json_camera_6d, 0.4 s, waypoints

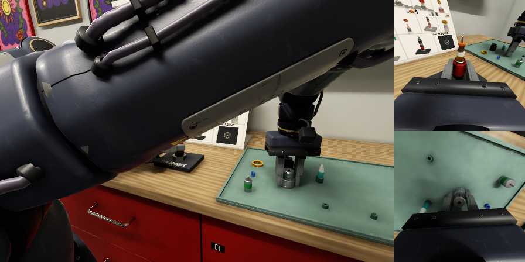R 225 121 494, 3 96 28, -100 0 9, 29. L -57 47 645, 92 -5 39, 39 25 -88, 29. Base. Camera 288, -3 -96 -29
{"right": {"position": [0.225, 0.121, 0.494], "rotation": [-0.081, 0.284, -0.955, -0.996, 0.004, 0.085], "gripper": 0.029}, "left": {"position": [-0.057, 0.047, 0.645], "rotation": [0.059, -0.966, -0.252, 0.390, 0.255, -0.885], "gripper": 0.029}, "base": [0.000, 0.000, 0.000]}

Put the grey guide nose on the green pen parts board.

{"right": {"position": [0.225, 0.123, 0.495], "rotation": [-0.080, 0.283, -0.956, -0.996, 0.001, 0.084], "gripper": 0.046}, "left": {"position": [-0.056, 0.047, 0.645], "rotation": [0.059, -0.966, -0.251, 0.389, 0.253, -0.886], "gripper": 0.000}, "base": [0.000, 0.000, 0.000]}
